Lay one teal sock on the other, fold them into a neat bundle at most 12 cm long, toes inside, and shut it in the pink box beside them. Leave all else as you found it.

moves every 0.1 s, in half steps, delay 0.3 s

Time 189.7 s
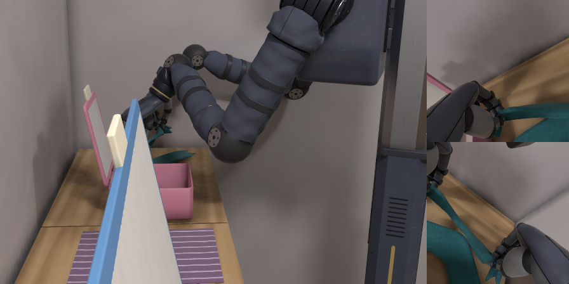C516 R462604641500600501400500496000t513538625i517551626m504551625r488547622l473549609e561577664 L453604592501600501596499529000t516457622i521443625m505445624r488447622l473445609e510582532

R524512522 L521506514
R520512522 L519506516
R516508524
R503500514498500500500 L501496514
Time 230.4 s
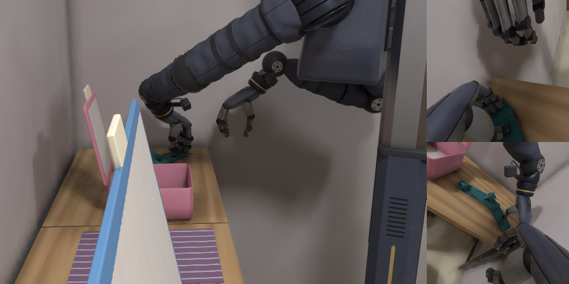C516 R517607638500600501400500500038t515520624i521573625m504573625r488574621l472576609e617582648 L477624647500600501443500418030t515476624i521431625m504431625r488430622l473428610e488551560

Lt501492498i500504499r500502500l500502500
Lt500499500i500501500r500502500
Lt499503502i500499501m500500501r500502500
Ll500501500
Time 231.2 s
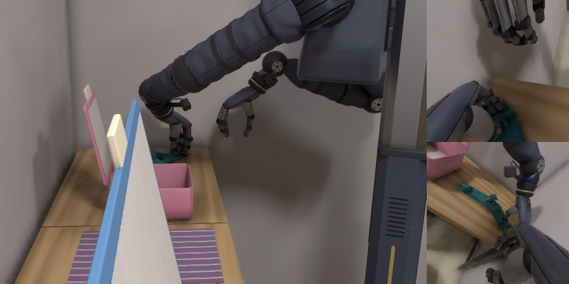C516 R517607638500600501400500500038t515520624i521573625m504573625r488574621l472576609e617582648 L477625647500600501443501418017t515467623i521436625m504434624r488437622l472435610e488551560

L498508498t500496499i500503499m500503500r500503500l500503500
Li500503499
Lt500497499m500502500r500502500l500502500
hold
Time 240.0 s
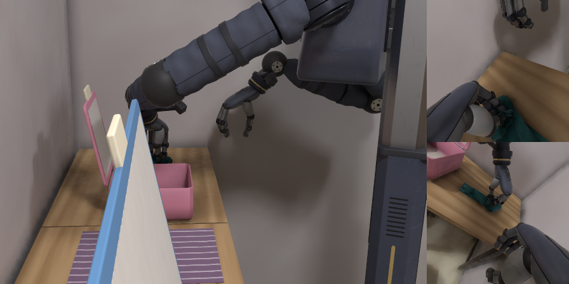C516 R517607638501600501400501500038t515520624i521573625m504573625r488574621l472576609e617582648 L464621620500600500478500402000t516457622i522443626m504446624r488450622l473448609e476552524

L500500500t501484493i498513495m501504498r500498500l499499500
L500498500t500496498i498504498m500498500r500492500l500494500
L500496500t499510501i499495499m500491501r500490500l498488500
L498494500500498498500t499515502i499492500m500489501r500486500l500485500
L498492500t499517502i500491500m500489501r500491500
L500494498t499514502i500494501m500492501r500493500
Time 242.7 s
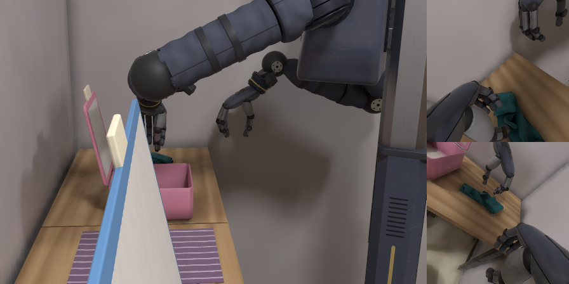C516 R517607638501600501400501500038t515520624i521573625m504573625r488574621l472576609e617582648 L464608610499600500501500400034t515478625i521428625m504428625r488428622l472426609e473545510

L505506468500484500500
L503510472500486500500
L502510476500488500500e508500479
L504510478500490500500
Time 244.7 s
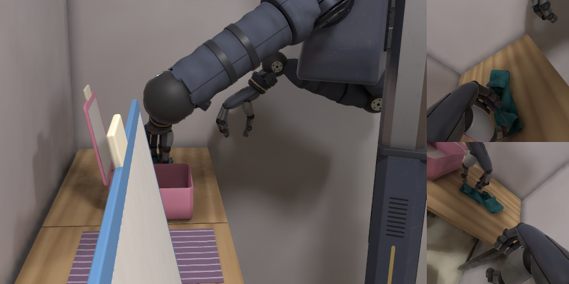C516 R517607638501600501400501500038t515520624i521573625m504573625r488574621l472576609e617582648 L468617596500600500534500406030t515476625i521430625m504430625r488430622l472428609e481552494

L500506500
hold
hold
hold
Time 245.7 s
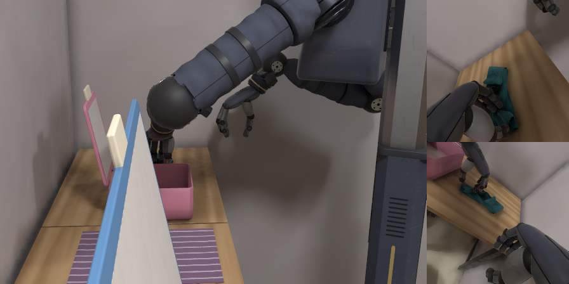C516 R517607638501600501400501500038t515520624i521573625m504573625r488574621l472576609e617582648 L468621596500600500537500407030t515476625i521430625m504430625r488430622l472428609e482555495

L500508500
L502508500
hold
L500502500
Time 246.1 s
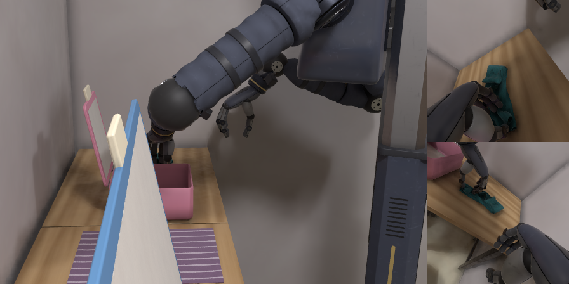C516 R517607638501600501400501500038t515520624i521573625m504573625r488574621l472576609e617582648 L468623596500600500537500407030t515476625i521430625m504430625r488430622l472428609e483556495

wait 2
Lt500498500i500501500m500502500r500502500l501502500
Lt500494500i500505500m500505500r500505500l501505500
Lm500505500r500505500
Lt500494500i500505500m500505500r500505500l500505500
Lt500495500i500505500m500505500r500505500l500505500
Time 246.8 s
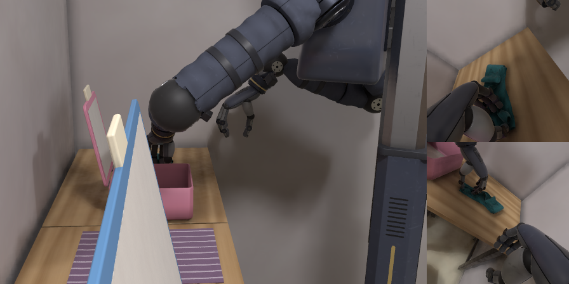C516 R517607638501600501400501500038t515520624i521573625m504573625r488574621l472576609e617582648 L468623596500600500537500407029t515475625i521432625m504431625r488431622l472429610e483556495

Lt500495500i500505500m500505500r500505500l500505500
Lt500495500i500505500m500506500r500505500l500506500
Lt500495500i500505500m500506500r500505500l500506500
Lt500494500i500506500m500506500r500505500l500506500
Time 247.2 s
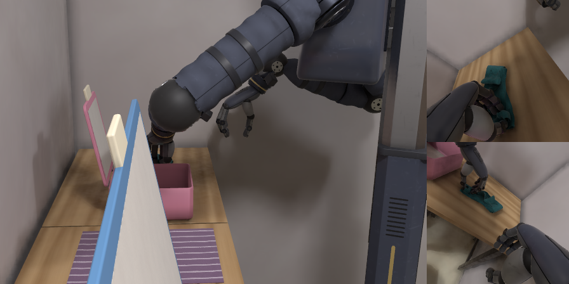C516 R517607638501600501400501500038t515520624i521573625m504573625r488574621l472576609e617582648 L468623596500600500537500407016t515468625i521438625m504437626r488437622l473435610e483556495

Lt500494500i500506500m500506500r500505500l500506500
Lt500493499i500507499m500506499r500505500l500506500
Lt500492499i500508499m500506499r500505500l500506500
Lt500492499m500506499r500506500l500506500
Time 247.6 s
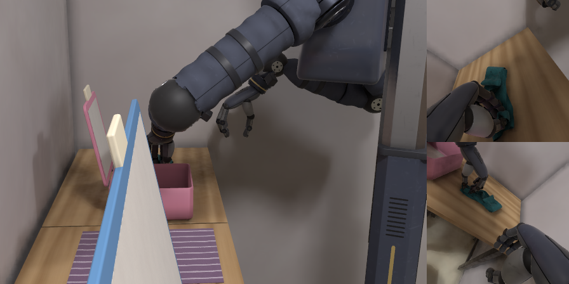C516 R517607638501600501400501500038t515520624i521573625m504573625r488574621l472576609e617582648 L468623596500600500537500407005t515463625i521443626m504444626r488443622l472442610e483556495

Lt501496499i499504499m500506500r500506500
Lt501492498i499506498m500502499
Lt501487496i499509497m501504498
Lt502482494i499511496m501504497
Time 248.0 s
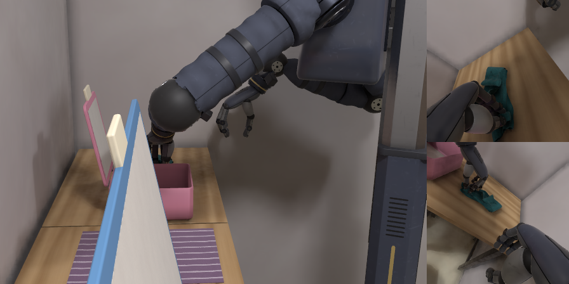C516 R517607638501600501400501500038t515520624i521573625m504573625r488574621l472576609e617582648 L468623596500600500537500407000t514462626i522446627m504449626r487450622l472450610e483556495

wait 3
Lt502477492i498514495m501507497
Lt503470487i498518493m501508496
Lt504469486m501509495
hold
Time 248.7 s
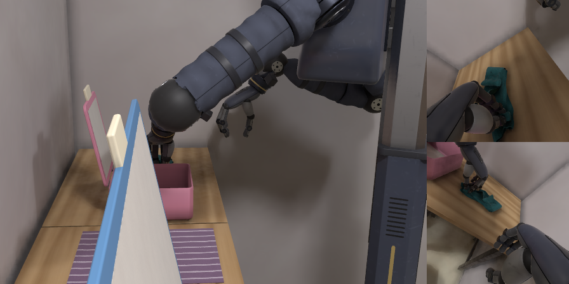C516 R517607638501600501400501500038t515520624i521573625m504573625r488574621l472576609e617582648 L468623596500600500537500407000t515461626i522447626m504449626r488453622l472451610e483556495

L500498500
L500492502
L498488502
L500484502
L500482504500502500500
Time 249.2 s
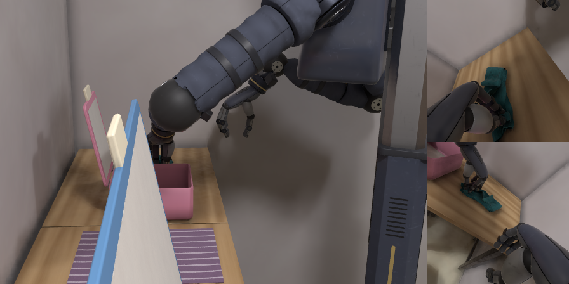C516 R517607638501600501400501500038t515520624i521573625m504573625r488574621l472576609e617582648 L468623596500600500537500407000t514460626i519447626m505449626r488453622l472451610e483556495

L500480504
L497482506500502500500
L497482508500504500500
L497482510
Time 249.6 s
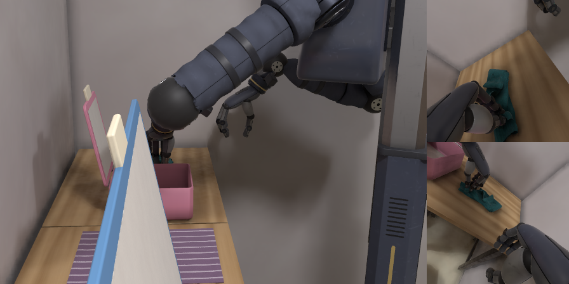C516 R517607638501600501400501500038t515520624i521573625m504573625r488574621l472576609e617582648 L468620596500600500537500407000t514460626i519447626m505449626r488453622l472451610e482555495

L497482510500504500500
L497484510500504500500
L497486510500504500500
L497488508
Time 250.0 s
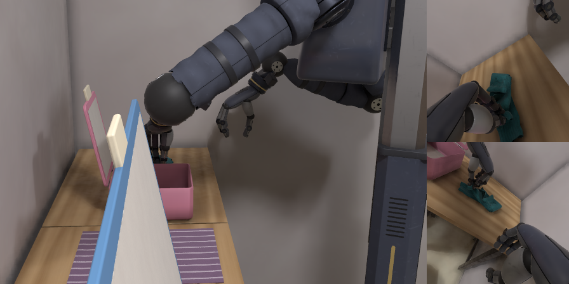C516 R517607638501600501400501500038t515520624i521573625m504573625r488574621l472576609e617582648 L468616598500600500535500406000t514460626i519447626m505449626r488453622l472451610e481553496

L497492506500502500500
L498496504
hold
hold
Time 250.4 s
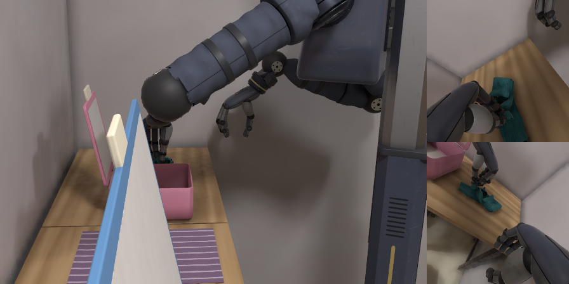C516 R517607638501600501400501500038t515520624i521573625m504573625r488574621l472576609e617582648 L467613600500600500533500405000t514460626i519447626m505449626r488453622l472451610e479552498

hold
hold
L498494504500502500500
L497490508498504500500e487486511
L497488512496506500500
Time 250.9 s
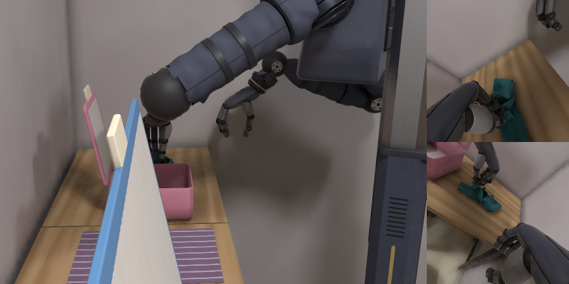C516 R517607638501600501400501500038t515520624i521573625m504573625r488574621l472576609e617582648 L467613600500600500532500405000t514460626i519447626m505449626r488453622l472451610e479552498

L497488514496508498500
L496488516496510498500
L494486518496510500500
L494488518494510499500
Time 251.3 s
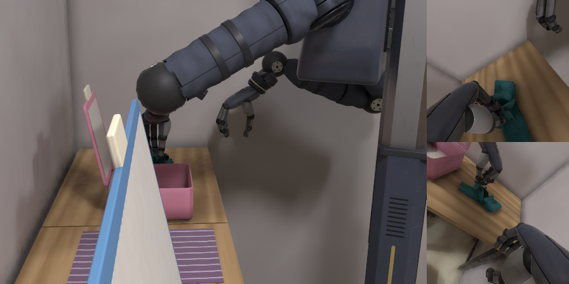C516 R517607638501600501400501500038t515520624i521573625m504573625r488574621l472576609e617582648 L466611602500600498529498404000t514460626i519447626m505449626r488453622l472451610e477549500

L494490520494510499500
L494494520492512499500
L496496522492512499500
L496498522492512499500
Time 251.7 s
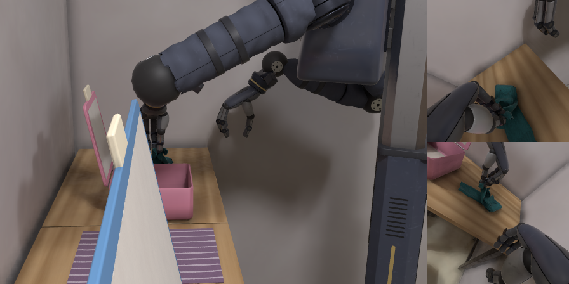C516 R517607638501600501400501500038t515520624i521573625m504573625r488574621l472576609e617582648 L465608606501600494521494402000t514460626i519447626m505449626r488453622l472451610e474547505

L498498522490512499500
L498498524490512499500
L498498524490514499500
L498498524490514499500
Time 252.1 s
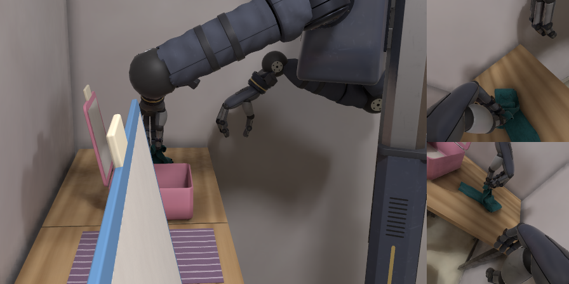C516 R517607638501600501400501500038t515520624i521573625m504573625r488574621l472576609e617582648 L464608610501599488513488401000t514460626i519447626m505449626r488453622l472451610e472545512

L500500524488512499500
L500504524488512501500
L502508524490512501500
L502512524490510501500
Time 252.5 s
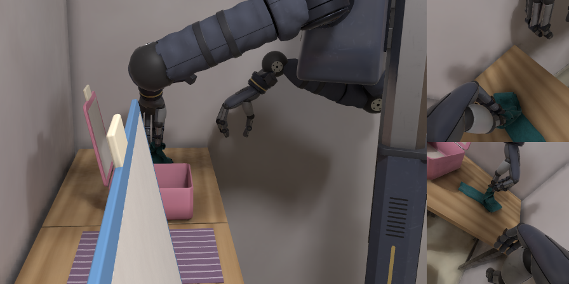C516 R517607638501600501400501500038t515520624i521573625m504573625r488574621l472576609e617582648 L464607615500598480503480402000t514460626i519447626m505449626r488453622l472451610e471543521

L502512524490510501500
L502512522490510501500
L502512520490510501500
L502512518492510501500
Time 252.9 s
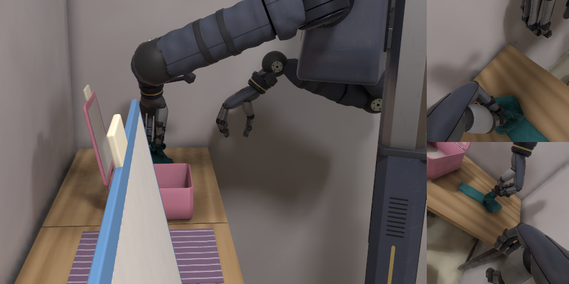C516 R517607638501600501400501500038t515520624i521573625m504573625r488574621l472576609e617582648 L464609620498596472495472404000t514460626i519447626m505449626r488453622l472451610e472542531

L502512516494508501500
L503512514494506501500
L505512513494506501500
L503512510494506501500
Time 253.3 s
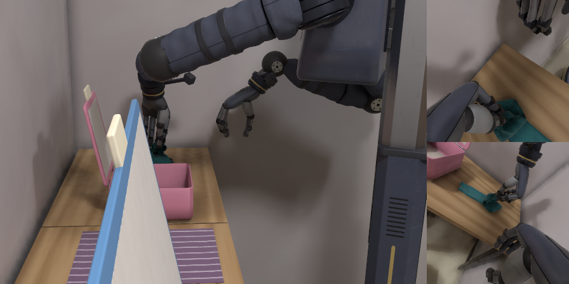C516 R517607638501600501400501500038t515520624i521573625m504573625r488574621l472576609e617582648 L464612624495594466488466407000t514460626i519447626m505449626r488453622l472451610e474542541

L501510508
L501506506498502500500
hold
hold
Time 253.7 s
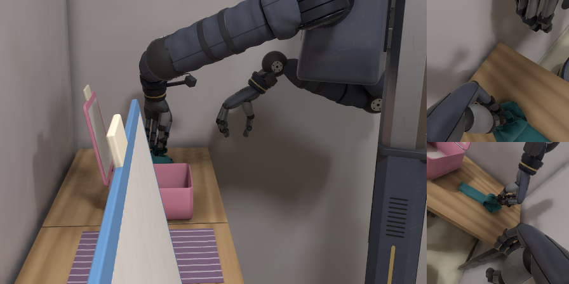C516 R517607638501600501400501500038t515520624i521573625m504573625r488574621l472576609e617582648 L465614626493592462484461409000t515460626i519447626m505449626r488453622l472451610e476542547

hold
hold
hold
hold
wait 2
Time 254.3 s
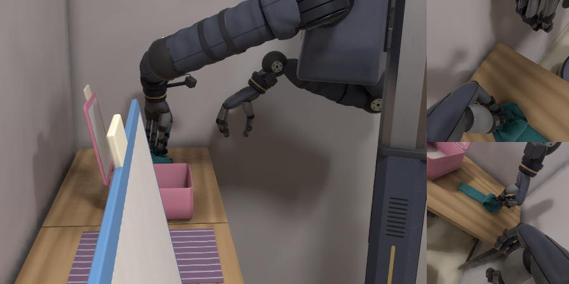C516 R517607638501600501400501500038t515520624i521573625m504573625r488574621l472576609e617582648 L465615626493592462484461409000t515460626i519447626m505449626r488453622l472451610e477542548

hold
hold
hold
hold
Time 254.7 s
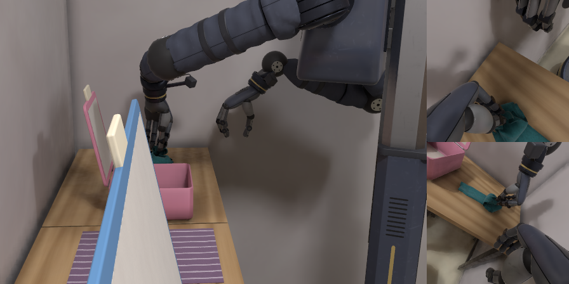C516 R517607638501600501400501500038t515520624i521573625m504573625r488574621l472576609e617582648 L465615626493592462484461409000t515460626i519447626m505449626r488453622l472451610e477542548

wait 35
L500502500
L500504502
L500508504
L499510506
L500512504
L500510502
L500512502
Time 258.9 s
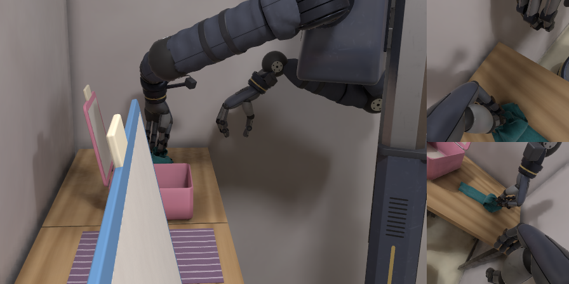C516 R517607638501600501400501500038t515520624i521573625m504573625r488574621l472576609e617582648 L465616627493592462484461409000t515460626i519447626m505449626r488453622l472451610e477543549

L500512502
L500510500
L500508500
L500508500
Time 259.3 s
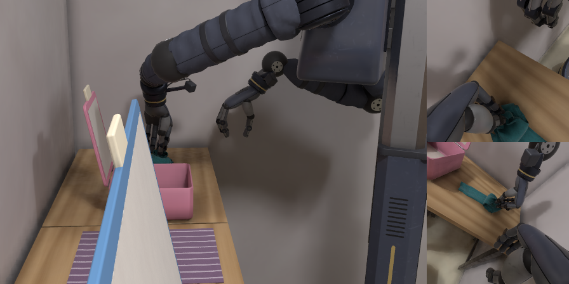C516 R517607638501600501400501500038t515520624i521573625m504573625r488574621l472576609e617582648 L465619628493592462484461409000t515460626i519447626m505449626r488453622l472451610e478544550

hold
hold
hold
hold
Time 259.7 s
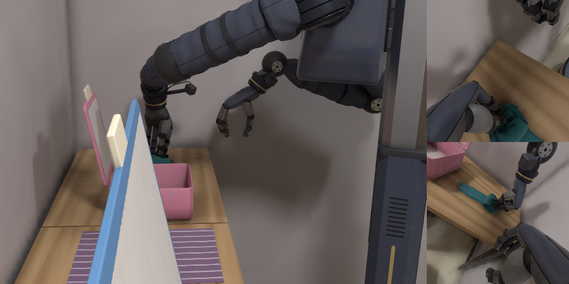C516 R517607638501600501400501500038t515520624i521573625m504573625r488574621l472576609e617582648 L465620628493592462484461409000t515460626i519447626m505449626r488453622l472451610e479545551

L498498500
L498494500502502498500t503477490i501513495m500504497r500496500l499497500
L500492500504502498500t501494496i502498499m499494498r500490500l499488501e493492493
L500492500504500498500t500510498i501491499m499485500r500486500l500482500
L500492500t500513499i500486500m499485500r500483501
L502494500502500500500t500516501i500485499m500488501r500489500l501493499
L502496500502500500500t500509501i500493500m500496500r500493500l501495499
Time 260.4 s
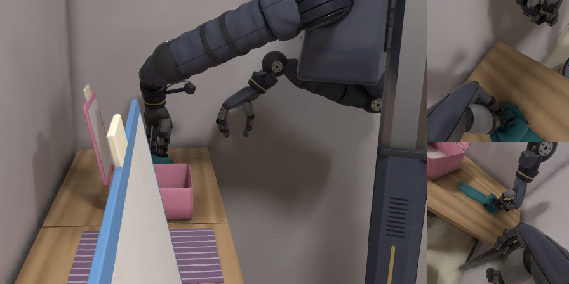C516 R517607638501600501400501500038t515520624i521573625m504573625r488574621l472576609e617582648 L465619628493593463483462409000t515460625i521446627m505448625r488450622l471448610e478544550

Lt500502500i500499499
Lt500499500
hold
hold
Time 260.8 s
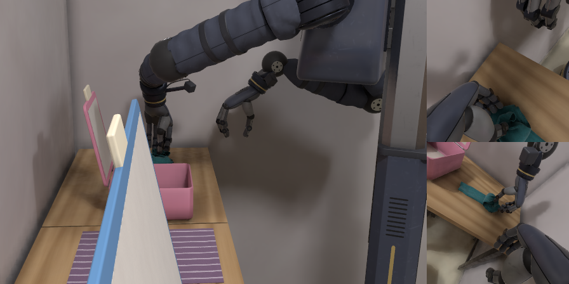C516 R517607638501600501400501500038t515520624i521573625m504573625r488574621l472576609e617582648 L465618628493593465483464408027t515474624i521431626m504432626r488434622l472433609e478543549

L498490500502500500500
L498480498504500498500
L498474496506498499500
L499474494506498499500
L499474492506498499500
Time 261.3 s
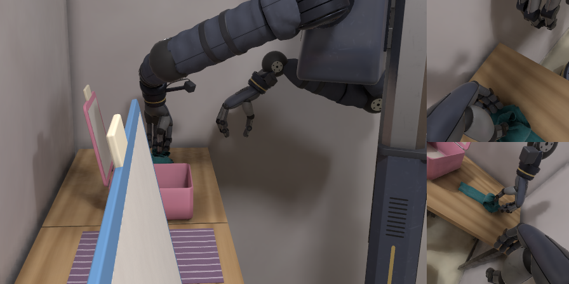C516 R517607638501600501400501500038t515520624i521573625m504573625r488574621l472576609e617582648 L465617628494594465483465408025t515473624i521433625m504433625r488433622l473431609e477543549

L499474490508496499500
L498478484510492499500
L498482478510488499500
L501486468510486499500
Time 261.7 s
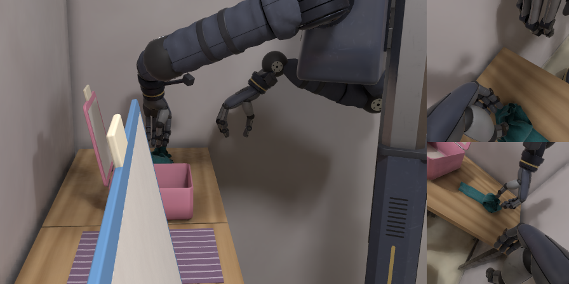C516 R517607638501600501400501500038t515520624i521573625m504573625r488574621l472576609e617582648 L464612627495595469484469406025t515473624i521433625m504433625r488433622l473431609e475542544

L502486460512486499500
L503488452514486499500
L503490448512484499500e494500423
L505494450512484499500
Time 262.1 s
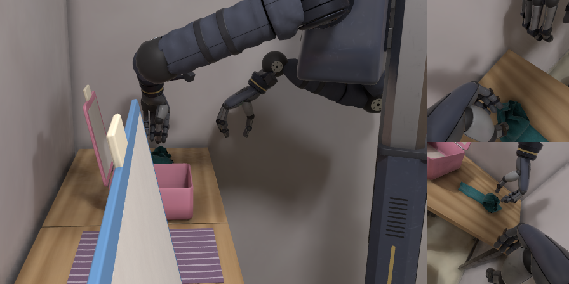C516 R517607638501600501400501500038t515520624i521573625m504573625r488574621l472576609e617582648 L464608623497597476491476403025t515473624i521433625m504433625r488433622l473431609e472542534

L504496456512484499500
L504502458510484499500
L504506460508486499500
L504510462508486501500
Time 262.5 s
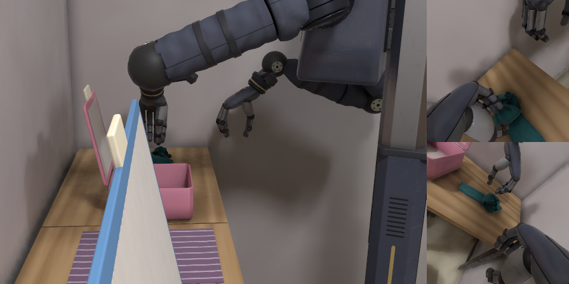C516 R517607638501600501400501500038t515520624i521573625m504573625r488574621l472576609e617582648 L465606613499599486502486401025t515473624i521433625m504433625r488433622l473431609e471542517

L504512464506486501500
L503514466506488501500
L503516470506488501500
L503516474506490503500
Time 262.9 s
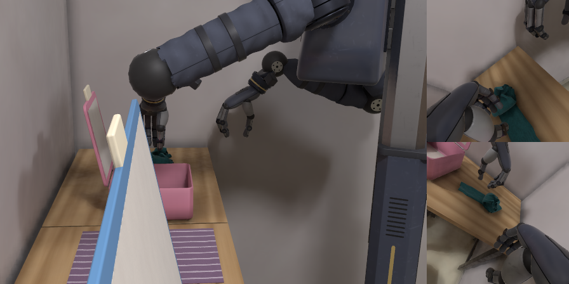C516 R517607638501600501400501500038t515520624i521573625m504573625r488574621l472576609e617582648 L466607604501600493513493401025t515473624i521433625m504433625r488433622l473431609e473545505

L504516476504490502500
L504514478504492500500
L504512482504494500500
L501508488502496500500
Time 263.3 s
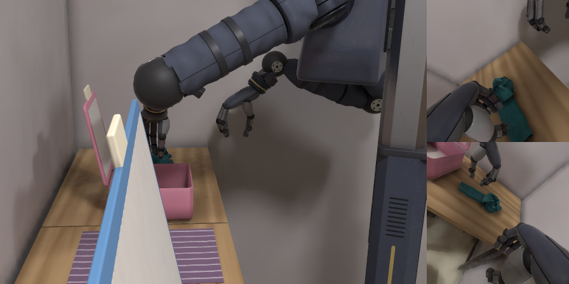C516 R517607638501600501400501500038t515520624i521573625m504573625r488574621l472576609e617582648 L466610598500600498522498402025t515473624i521433625m504433625r488433622l473431609e476547497

hold
hold
hold
L502506498
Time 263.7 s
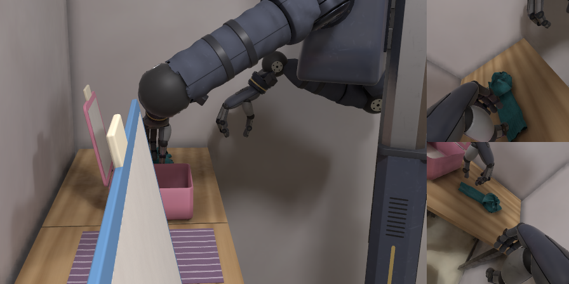C516 R517607638501600501400501500038t515520624i521573625m504573625r488574621l472576609e617582648 L467612594500600500527500404025t515473624i521433625m504433625r488433622l473431609e479549493

L503510494500498500500
L503516490500496500500
L505518490500496500500
L505522492500496500500
L503524494
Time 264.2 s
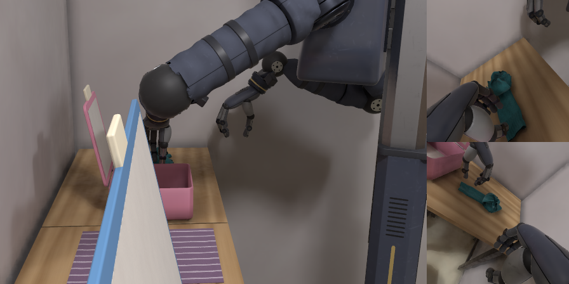C516 R517607638501600501400501500038t515520624i521573625m504573625r488574621l472576609e617582648 L467614594500600500527500404025t515473624i521433625m504433625r488433622l473431609e479549492

L502524496
L502522498
L502520498
L500514500
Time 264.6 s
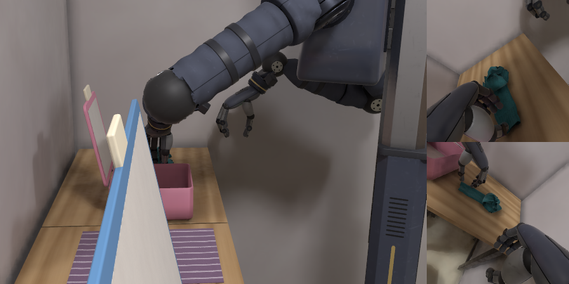C516 R517607638501600501400501500038t515520624i521573625m504573625r488574621l472576609e617582648 L468618592500600500530500405025t515473624i521433625m504433625r488433622l473431609e481552491

L500508500
hold
hold
hold
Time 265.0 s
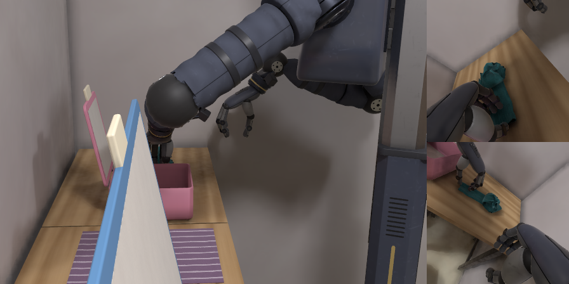C516 R517607638501600501400501500038t515520624i521573625m504573625r488574621l472576609e617582648 L468622592500600500530500405025t515473624i521433625m504433625r488433622l473431609e482553491

L500500500
L500504500
L500506500
L500506500
L500506500
L500506500
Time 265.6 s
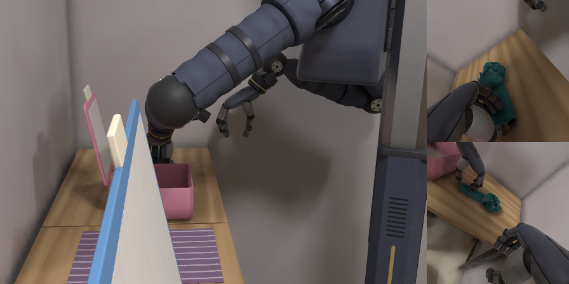C516 R517607638501600501400501500038t515520624i521573625m504573625r488574621l472576609e617582648 L468623592500600500530500405025t515473624i521433625m504433625r488433622l473431609e482554492

L500506500
L500506500
L500506498
L500506498
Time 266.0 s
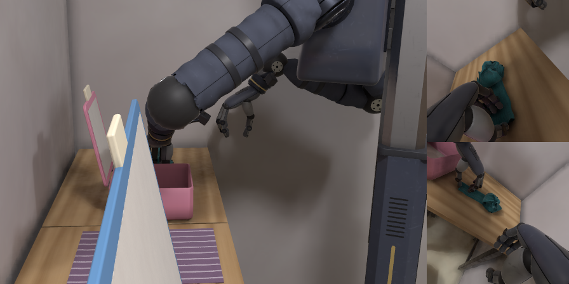C516 R517607638501600501400501500038t515520624i521573625m504573625r488574621l472576609e617582648 L468624592500600500530500405025t515473624i521433625m504433625r488433622l473431609e483554492

Li500499501
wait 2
L500508498
hold
L500506498
hold
Li500498501
hold
Li500497500
hold
Lt500495500i500505500m500504500r500506500l500505500
Li500504500
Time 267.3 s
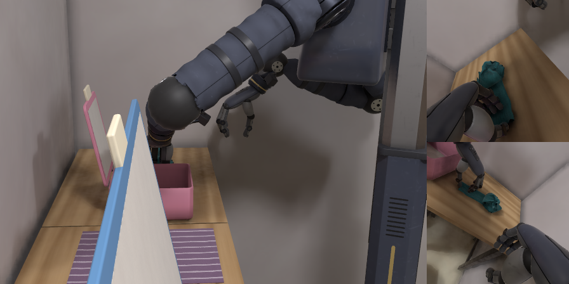C516 R517607638500600501400500500038t515520624i521573625m504573625r488574621l472576609e617582648 L468624592500600501530501405024t515473624i521434625m504434625r488433622l473431609e483554492

Lt500495500i500504500m500504500r500506500l500505500
Lt500495500i500506500m500505500r500506499l500505500
Lt500496500r500506500l500505500
Lt500495500i500505500m500504500r500506500l500505500
L500508496t500495500i500506500m500505500r500505500l500505500
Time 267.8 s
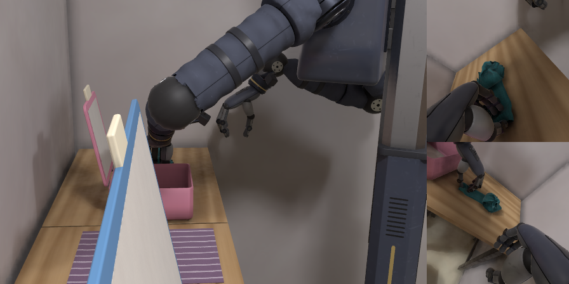C516 R517607638501600501400501500038t515520624i521573625m504573625r488574621l472576609e617582648 L468624592500600501530501405016t515468624i521437625m504437625r488439622l473436609e483554492

Lt500495500i500506500r500506500l500505500
Lt500495500i500506500m500505500r500506500l500505500
Lt500494500i500507499m500505500r500506500l500505500
Lt500493500i500505499m500505500l500505500
